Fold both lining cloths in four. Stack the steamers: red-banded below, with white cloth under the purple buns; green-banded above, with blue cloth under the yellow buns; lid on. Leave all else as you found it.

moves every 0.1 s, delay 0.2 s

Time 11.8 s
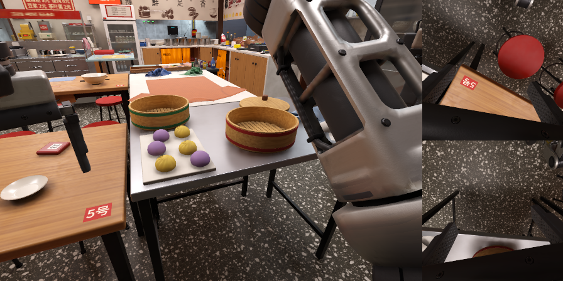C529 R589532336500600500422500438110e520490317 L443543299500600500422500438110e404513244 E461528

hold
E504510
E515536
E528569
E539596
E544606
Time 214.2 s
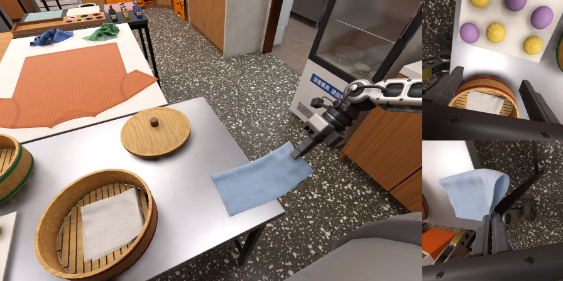C549 R559615337449584482579554529002e614533291 L384583268500600500458501591085e374523197 E476548

R505493502502500495500
R502496501
hold
hold
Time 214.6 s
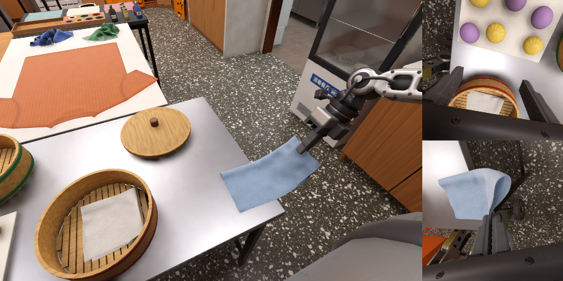C549 R562611338458589485584545530002e615532288 L384583268500600500458501591085e374523197 E476548

hold
hold
R497499499500500499500
R494498497501500497500
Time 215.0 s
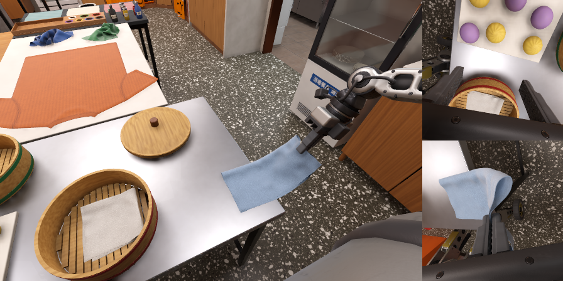C549 R562610338457589485584545530002e615531288 L384583268500600500458501591085e374523197 E476548

R490496496502500496500
R487496495502500495500
R486496495502500494500
R484496494502500494500
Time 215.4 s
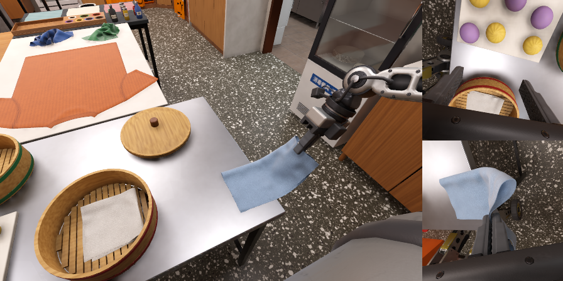C549 R559609336462591487586541531002e616531288 L384583268500600500458501591085e374523197 E476548

R484497494502500494500
R484498494502500494500
R484499494503500494500
R484499494503500493500
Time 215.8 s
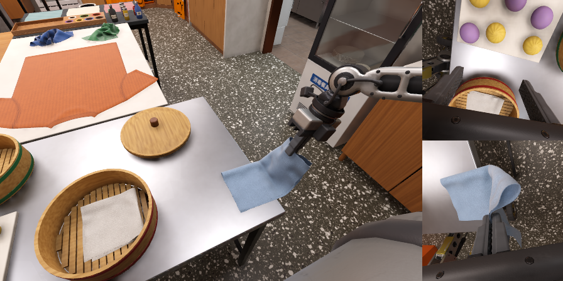C549 R552608334470595489589532532002e615531289 L384583268500600500458501591085e374523197 E476548

R484500494502500493500
R484501494502500494500
R483502494502500494500e490499516
R483503494502500494500e487498519
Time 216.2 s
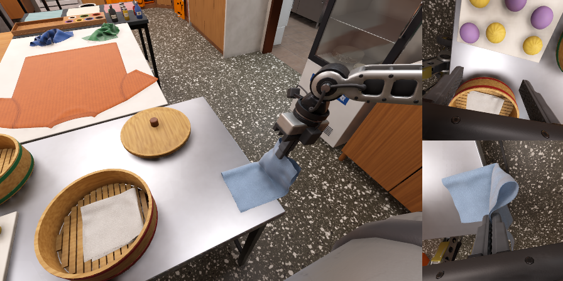C549 R545608331480598493592521533002e612532294 L384583268500600500458501591085e374523197 E476548

R484504494503500493500
R485504494503500493500
R485504494502500494500
R485506494502500494500
